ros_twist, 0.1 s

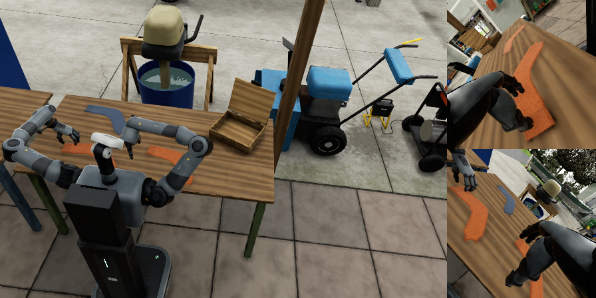R 340 8 251, 0 0 -100, 97 26 0, 85, tips 17 -4 124, 28 98 125, 6 97 124, -17 98 121. L 494 465 60, 0 0 -100, -17 98 0, 59, tips 17 -11 124, 27 -86 125, 6 -88 125, -16 -86 121. Base. Camera -786 -513 1524, 69 3 -72, 12 -99 7

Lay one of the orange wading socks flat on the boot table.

right_twist: {linear: {x: 0.000, y: 0.000, z: 0.000}, angular: {x: 0.00, y: 0.00, z: 0.00}}
right_gripper: {position: 0.085}
right_thumb: {thumb_x: 0.000, thumb_y: 0.000, thumb_z: 0.000}
right_index: {index_x: 0.000, index_y: 0.000, index_z: 0.000}
right_middle: {middle_x: 0.000, middle_y: 0.000, middle_z: 0.000}
right_ring: {ring_x: 0.000, ring_y: 0.000, ring_z: 0.000}
left_twist: {linear: {x: 0.000, y: 0.008, z: -0.022}, angular: {x: 0.02, y: -0.01, z: -0.07}}
left_gripper: {position: 0.059}
left_thumb: {thumb_x: 0.000, thumb_y: 0.052, thumb_z: 0.000}
left_index: {index_x: 0.000, index_y: 0.000, index_z: 0.000}
left_middle: {middle_x: 0.000, middle_y: 0.015, middle_z: 0.000}
left_ring: {ring_x: 0.000, ring_y: 0.000, ring_z: 0.000}
cmd_vel: {linear: {x: 0.000, y: 0.000}, angular: {z: 0.00}}
